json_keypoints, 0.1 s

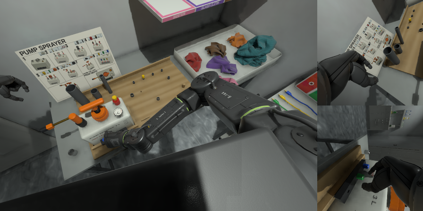R 327 141 106, 71 19 -68, -25 97 2, 17, tips 13 18 105, 12 60 106, 5 37 62, -8 34 55, -19 33 48. L 514 412 272, 0 0 -100, -95 31 0, 16, tips 13 -19 105, 13 -60 105, 5 -36 62, -8 -34 55, -18 -32 50. Base. Head -15 61. Camera 116 -14 681, 46 -13 -88, -26 -97 0
{"right": {"points": [241.9, 117.8, 187.8, 331.6, 123.2, 106.1, 322.3, 159.1, 106.7], "thumb": [13.1, 18.5, 104.8], "index": [12.4, 59.8, 105.7], "middle": [4.9, 36.6, 61.7], "ring": [-8.3, 33.8, 55.0], "little": [-18.5, 33.4, 48.3]}, "left": {"points": [514.0, 412.4, 392.1, 496.4, 418.0, 272.1, 530.7, 406.9, 272.0], "thumb": [12.9, -19.4, 104.6], "index": [13.1, -59.7, 105.1], "middle": [5.1, -36.4, 62.2], "ring": [-8.2, -34.0, 55.3], "little": [-18.1, -32.3, 49.8]}, "base": [0.0, 0.0, 0.000], "head": [-0.264, 1.068]}

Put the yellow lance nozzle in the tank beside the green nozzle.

{"right": {"points": [241.8, 77.2, 228.3, 331.5, 77.1, 146.5, 324.5, 113.3, 147.0], "thumb": [13.2, 18.1, 104.7], "index": [12.2, 59.3, 105.7], "middle": [4.8, 36.7, 62.0], "little": [-17.5, 32.4, 50.1]}, "left": {"points": [514.0, 412.2, 392.1, 496.4, 418.0, 272.2, 530.7, 406.9, 272.1], "thumb": [13.5, -18.7, 104.3], "index": [13.1, -59.6, 105.0], "middle": [4.8, -36.8, 62.2], "ring": [-8.2, -33.9, 55.0], "little": [-18.0, -32.3, 49.9]}, "base": [0.1, 0.1, 0.000]}
